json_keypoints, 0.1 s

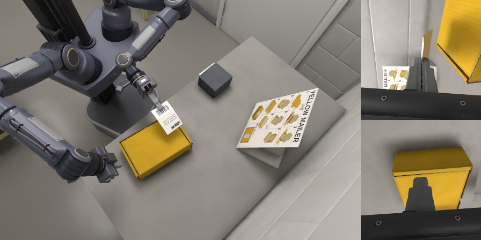R 469 -456 148, 18 29 -94, -86 51 0, 0. L 500 -196 178, 88 -40 -26, -23 11 -97, 0. Base. Camera 745 -505 964, -17 35 -92, 89 45 0
{"right": {"points": [447.6, -491.0, 260.3, 477.2, -460.8, 147.5, 460.0, -450.6, 147.5]}, "left": {"points": [394.7, -147.3, 209.3, 497.6, -194.6, 168.6, 502.3, -196.9, 187.9]}, "base": [0.0, 0.0, 0.000]}

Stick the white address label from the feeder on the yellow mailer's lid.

{"right": {"points": [447.7, -490.9, 260.4, 477.5, -460.7, 147.7, 460.0, -450.4, 147.6]}, "left": {"points": [391.2, -193.0, 205.5, 491.1, -246.5, 164.6, 495.6, -249.0, 183.9]}}
